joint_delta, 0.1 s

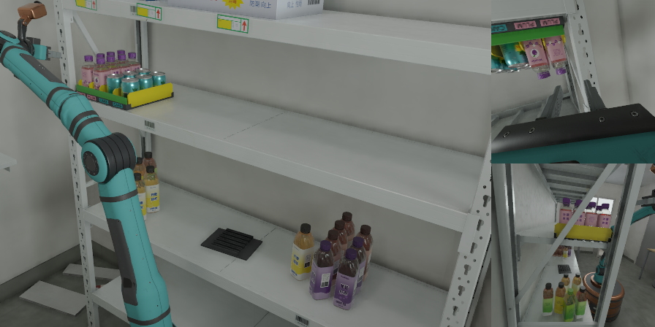R joints -74 11 59 -69 77 66, 456 651 689, 96 6 -26, -6 100 1, 41. Base. Camera -874 -625 1043, 85 33 -40, 38 -92 5

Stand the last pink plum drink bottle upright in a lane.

R467507479530552487500
